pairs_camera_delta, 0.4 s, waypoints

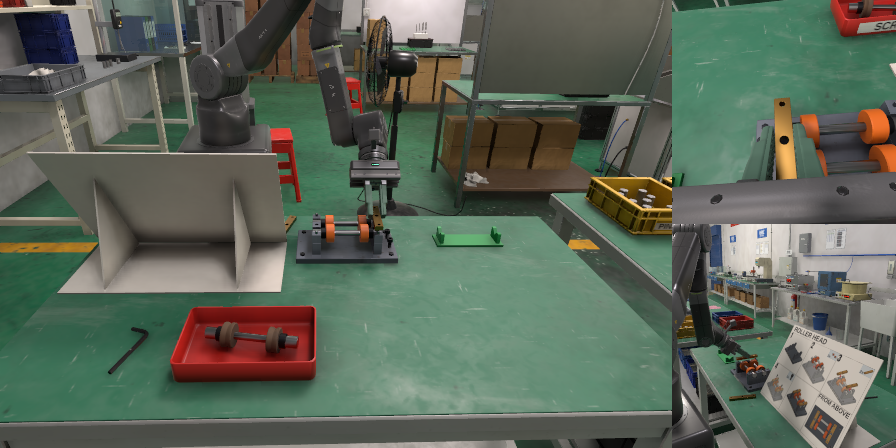R 89 -26 948, 2 91 -41, -100 0 -4, 17. Base. Camera 504, 2 -89 -46

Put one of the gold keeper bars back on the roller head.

position x=+0 y=+9 z=+5 rotation rx=+0.5 ry=-0.1 rz=+0.1 grip=-17 | base forward=+0 left=+0 turn_left=+0.0
